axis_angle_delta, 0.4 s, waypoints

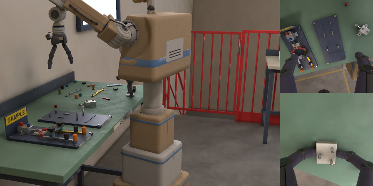R 287 -219 859, 0 0 -100, 65 -76 0, 36, tips 0 -27 130, 0 26 130. L 338 315 1152, 0 0 -100, 0 -100 0, 126, tips 0 75 146, 0 -74 147. Base. Camera -852 1533 1472, 50 -82 -27, -85 -52 0

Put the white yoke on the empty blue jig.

right position: 0.0 0.0 6.3; gripper: 2.1; thumb: 0.0 0.2 -0.1; index: 0.0 -0.3 -0.1
left position: 0.0 0.0 0.0; rotation: 0.40 -0.91 0.08 0.1
base: 0.0 0.0 0.0
